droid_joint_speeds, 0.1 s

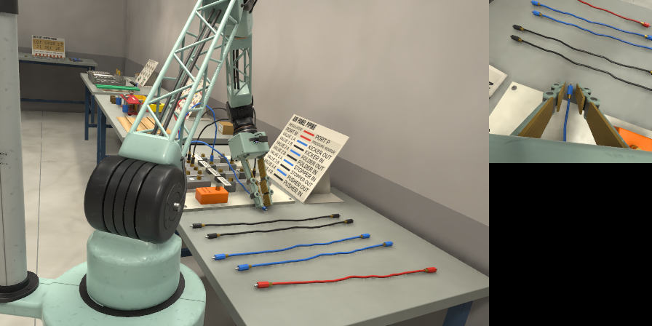R joints 11 44 104 -31 60 151, 635 -271 33, -44 -36 -82, -64 77 0, 30. Torso joints 19. Base. Camera -617 -176 534, 96 -1 -29, 3 -99 13

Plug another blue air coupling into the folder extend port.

[0.00, 0.00, 0.00, 0.00, 0.00, 0.00, 1.00, 0.000, 0.000, 0.000, 0.00]
